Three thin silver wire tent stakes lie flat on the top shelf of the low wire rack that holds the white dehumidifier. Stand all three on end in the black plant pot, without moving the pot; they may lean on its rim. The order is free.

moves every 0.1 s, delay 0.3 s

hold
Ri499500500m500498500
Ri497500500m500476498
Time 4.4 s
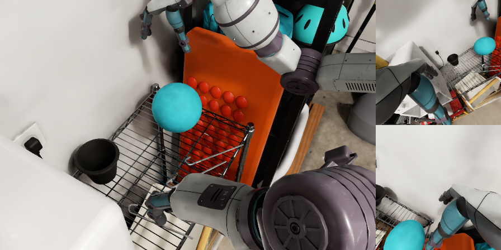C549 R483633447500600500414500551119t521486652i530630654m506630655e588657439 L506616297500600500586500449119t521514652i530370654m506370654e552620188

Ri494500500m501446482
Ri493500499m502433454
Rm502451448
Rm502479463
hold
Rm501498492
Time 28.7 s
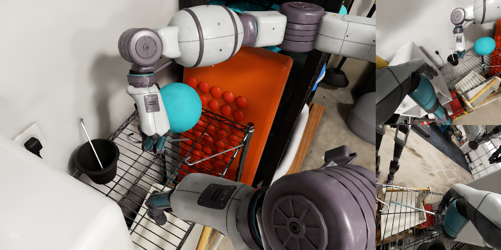C549 R468658374465594501537515408000t524546633i529565636m509556579e573617439 L506616297500600499586500449119t521514652i530370654m506370654e552620188

R452484497496502519500e494502487
R452488497496502520500e492506485
R450489497496503520500e492507482
R450495497496503519500e491508479
R453503497497502518500e491506479
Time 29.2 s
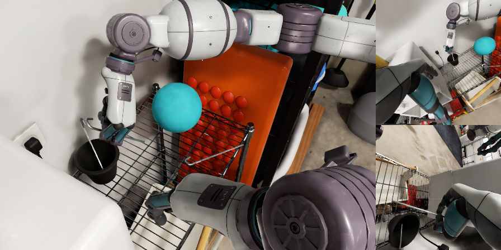C549 R442648372437578497528518406000t524546633i528565636m509556579e568616432 L506616297500600499586500449119t521514652i530370654m506370654e552620188

R460510498497502516500e493504483
R477523501498502511500e499505495
R495538504e505509507
R505546507e507511512
R506548507e507517508
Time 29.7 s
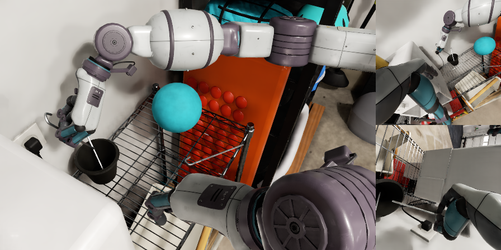C549 R418647371418556495519519404000t524546633i528565636m509556579e564618422 L506616297500600499586500449119t521514652i530370654m506370654e552620188

R505545506e506525503
R504541503t501507497i501493496e505526499
R503531503t500504498i500495497m500500499
R502519503t500503499i500496498
R502511502m500499500
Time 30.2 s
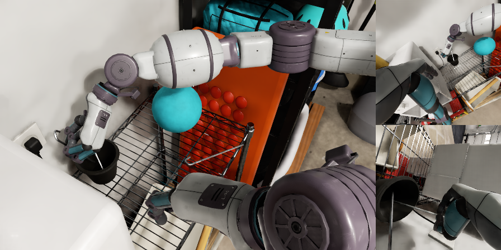C549 R420669374416554496517519403000t524546633i528565636m509556579e567628425 L506616297500600499586500449119t521514652i530370654m506370654e552620188

R501504500
Rt501504498i501495497m500500501
Rt501505497i501494496
Rt501504498i501495497
R501501501t500501499i500498499
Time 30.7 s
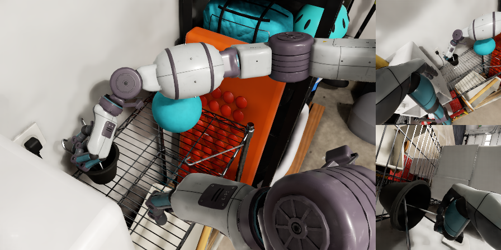C549 R420676375416554496517519403000t523546633i528565636m509555579e568631424 L506616297500600500586500449119t521514652i530370654m506370654e552620188

Rt500499500i500501500
R501500501m500499500
Rt500499500i500502500
Rt500498500i499503500m500499501
Rt500495500i499506500m500499503
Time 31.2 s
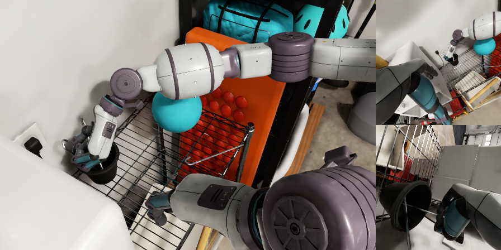C549 R421677375416554496517519403000t523545633i528565636m509556579e568631425 L506616297500600500586500449119t521514652i530370654m506370654e552620188

Rt501492500i499510499m500500507
Rt501491501i499511500m500499509
Rt501495500i499507500m500500508
Rt500499500m500500506
Lm500501500
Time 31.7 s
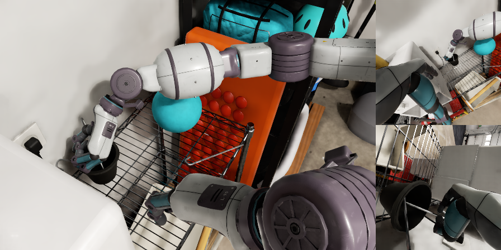C549 R421677375416554496517519403005t524539633i527574635m509554584e568631425 L506616297500600500586500449119t521514652i530370654m506370654e552620188

Rt500501500m500500502 Li497500500m500518500
Rt500501500 Li494500500m500549485
Rm500500501 Li493500499m502567457
Li495500499m503553443
Lm503525456
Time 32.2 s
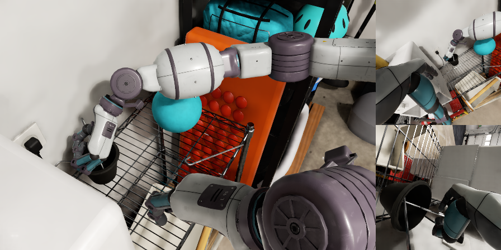C549 R421677375416554496517519403010t524536633i526579636m509554592e568631425 L506616297500600500586500449117t521514652i528371654m506381655e552620188

hold
Lm500502493
hold
R501500500 L500501500t500499500i499507502
R510492501 L499516500501503499500t500496501i499512502
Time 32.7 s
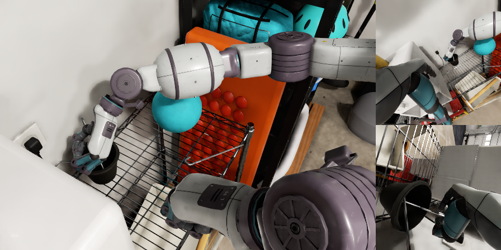C549 R421677375416554496517519403009t524537633i526579636m509554593e568631425 L506616297500600500586500449085t521514652i522371653m509445595e552620188

R520481502500501500500 L498535501502506498500t500493501i500514501
R522467504497504499500e515482537 L497549503503508497500t500491501i500512500
R516456503494507497500e510473529 L497552505503509497500t500489501i500510500
R507450502493509495500e504468518 L498554508503509497500t500489500i500510499
R500450501493509495500e499468508 L498555512503509496500t500489500i500511493
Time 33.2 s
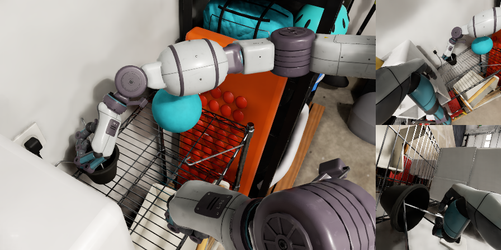C549 R426672376416554497516519403009t524537633i526579636m509554593e572628435 L506626297502600502583500444073t522508653i522385654m508446593e554637191

R494449502492509495500e497468502 L498553518503509496500t500489500i502511488
R490448503492510496500e495467497 L497549523503509497500t500491498i503510484
R488451502492510496500e493469493 L499547530503509497500t501490492i503509488
R487451502493510496500 L500543534503509497500t502489485i502509493
R486452502493509496500 L501537539504509497500t502490482i501509498
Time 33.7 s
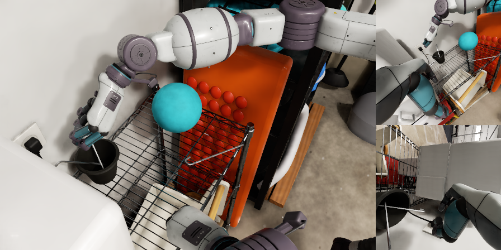C549 R427646377420560503500505400009t524537633i526579636m509554593e572610440 L505653304509599506572498431047t522491653i523403645m508446593e562657195

R486454502494509496500 L501532544504509497500t501491487i500506499
R487461502495508497500e493474485 L501527548504509497500t500491494i500505500e481522531
R489469501496507498500e495477486 L502522551504509497500t500490498e480527538
R493482502497504499500 L503517553504509497500e480528543
L503513554504509497500t500497500i500501500e479527546
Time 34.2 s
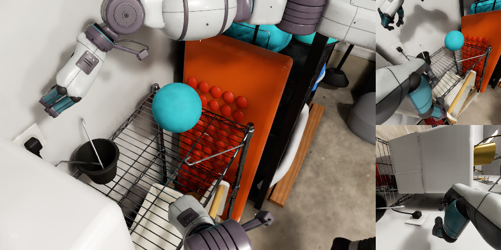C549 R421621378426567508483493402009t524537633i526579636m509554593e568596433 L506673324517598509560497420024t524475634i525416635m508446593e555665205

R500499501 L503511555504509497500t500499500
L504510555504509497500t500498500
L504510555503506498500t500500499i500503499
L505513553502503499500t500501500i500501500
L505516552t500499500i500501500
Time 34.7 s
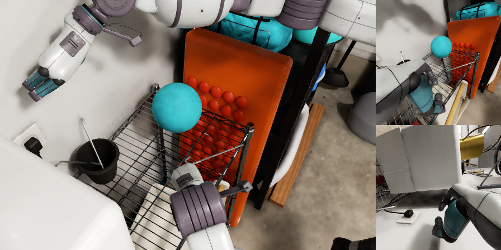C549 R419616378428569509479491403009t524537633i526579636m509554593e567593430 L508682352525596511545498411014t524467633i526418635m508446593e544678230

L504518551i500499500
L504524550
L504529546
L503534538
L502537529
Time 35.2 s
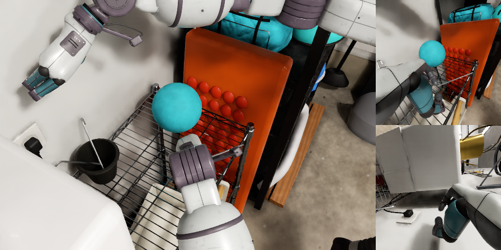C549 R419615379428568509479491403009t524537633i526579636m509554593e567593431 L510690379527595511541499409012t524465633i526419635m508446593e540687254

L501536518
L500531508
L499519502
L500508500
hold
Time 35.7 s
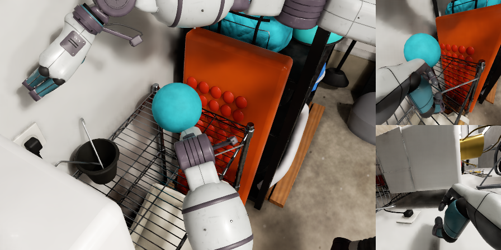C549 R419615379428568509479491403009t524537633i526579636m509554593e567593431 L512707395527595511541499409012t524465633i526419635m508446593e544693264

R500500500
hold
hold
hold
L501501499
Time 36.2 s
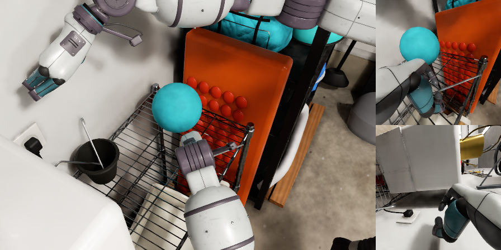C549 R419615379428568509479491403009t524537633i526579636m509554593e567593430 L512711395527596512541500409012t524465633i526419635m508446593e545694263

L502503499
L502503499
L502503499
L502503498
L501504498
L500504499
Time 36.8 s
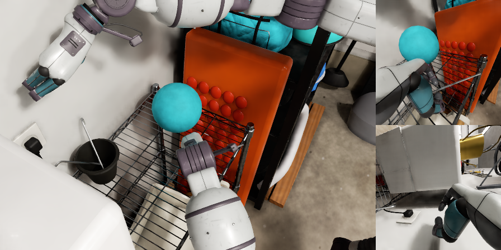C549 R419615379428568509479491403009t524537633i526579636m509554593e567593430 L513712395527596512541500409012t524465633i526419635m508446593e546694263

L500505500
L501506501
L500500500
Lt500500501
hold
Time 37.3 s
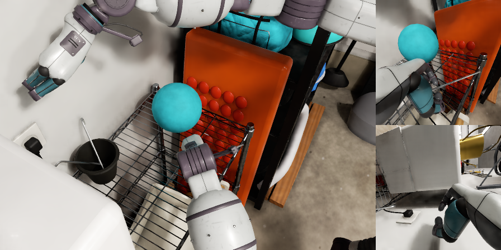C549 R419615378428568509479491403009t524537633i526579636m509554593e567593430 L513713394527596512541500409012t524465632i526419635m508446593e547695262

L500500501
hold
hold
Lt500498500i500503500
Lt500496500i501504500
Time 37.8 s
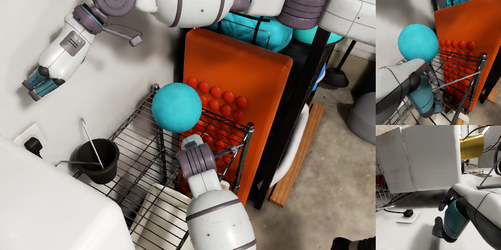C549 R419615379428568509479491403009t524537633i526579636m509554593e567593430 L513713394527596512541500409012t524464633i526419635m508446593e546695262

Li501505500
Li501505500
Lt500498500i500504500
Lt500498500i500504500
Lt500497500i500504500
Lt499497500i500504500
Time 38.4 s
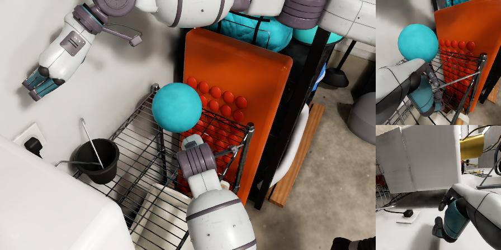C549 R419615379428568509479491403009t524537633i526579636m509554593e567593430 L513713394527596512541500409005t524461633i527425635m508446593e546695262

Lt500496500i501505500
Lt500496500i501505500
Lt500496500i501505500
Lt500496500i500503500
L500498500t500496500
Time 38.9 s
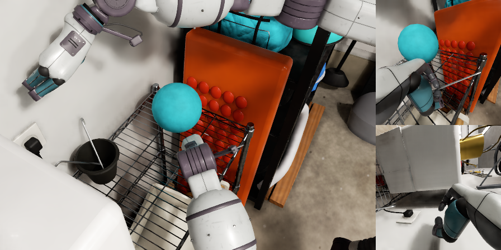C549 R419615379428568509479491403009t524537633i526579636m509554593e567593430 L513713394527596512541500409000t524456633i528431635m508446593e546695262

L500495500t500499499i500502499
L500490500t501496497i501505496m500500497
L500483500i501506496m500501496
L500478500t501498499i501504498m500500496
L500474500m500500496
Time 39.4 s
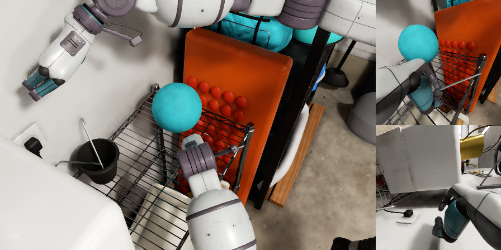C549 R419615379428568509479491403009t524537633i526579636m509554593e567593431 L513712394527596512541500409000t524453633i528434636m508446593e546694262

L500478500m500500496
L500487500m500500496
hold
Lt500497499i500503498m500500496
hold
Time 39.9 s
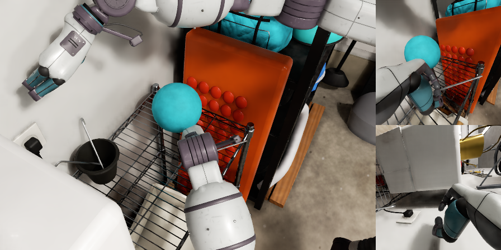C549 R419615379428568509479491403009t524537633i526579636m509554593e567593430 L513700394526596512541500409000t524454633i528434636m509446586e542691264

L500492500499499502500
L499476500497497508500m500499498
L496461499495496513500
L492455497494495516500t501496498i501504497m500498498
L487456495493495516500t501495498i501505497
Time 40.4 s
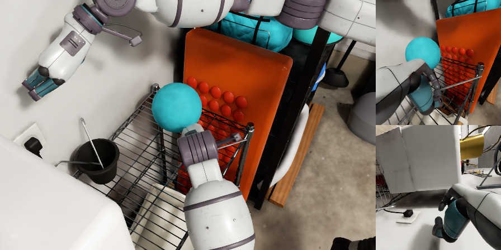C549 R419615379428568509479491403009t524537633i526579636m509554593e567593431 L513698394525596511542500409000t524454633i528434636m509446581e540690264

L481457493493495516500t501494497i501506496
L475460491493495516500
L472464489493495516500t501493497i502507496
L469468488493495517500
L467471488493495517500t501492496i502508495
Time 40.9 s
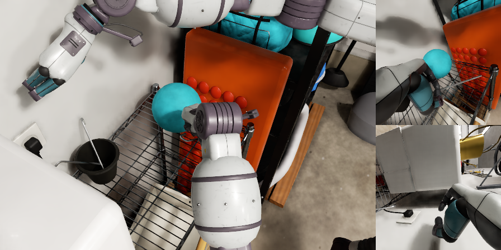C549 R419615379428568509479491403009t524537633i526579636m509554593e567593430 L505676391496600502550504413000t524454633i528434635m509444579e528678269

L465474487493494517500
L464476486493494516500t500493497i500507496m500500499
L462478486493495517500i500508496
L461481485493495517500
L461483485493495517500
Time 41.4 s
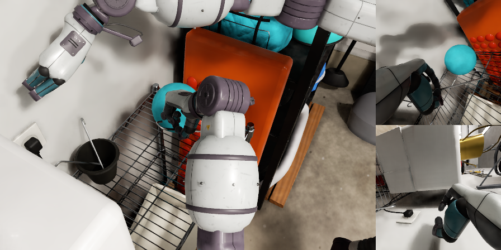C549 R419615379428568509479491403009t524537633i526579636m509554593e567593430 L487660384467594488556510418000t525454633i529434636m509444579e519666270

L461484485493495517500t502492496i502509495
L459485484494495517500
L458487484494495517500t501492496
L458490484493495517500
L457494484493495517500e497490490
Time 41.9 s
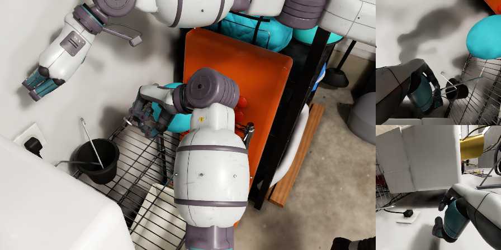C549 R419615379428568509479491403009t524537633i526579636m509554593e567593431 L465650376443578473560517422000t524454633i528435636m509444578e515658266

L458499485494495517500e499493489
L460506485494495516500
L468516490495497513500
L483531498
L495542505
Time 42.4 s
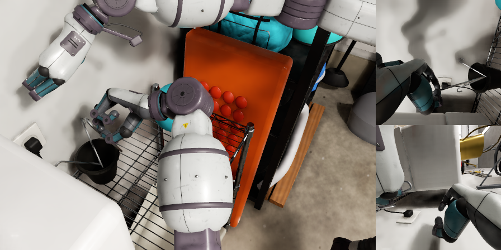C549 R419615379428568509479491403009t524537633i526579636m509554593e567593431 L442645368427555459561526426000t524454633i528435636m509444578e514654262

L501547509e509518502
L501547508t501495497i501506496e508516503
L500542507t501495498i501505497e508515503
L499536505t500496498i500504497e507513504
L500526504e505510504
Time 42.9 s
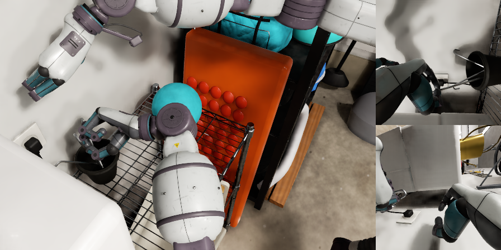C549 R419615379428568509479491403009t524537633i526579636m509554593e567593430 L435663368424547456561529426000t524454633i528435636m509444578e518662262

L500518503500500500500m500500501e504506502
Lt501497499
L500502500
hold
L500501500
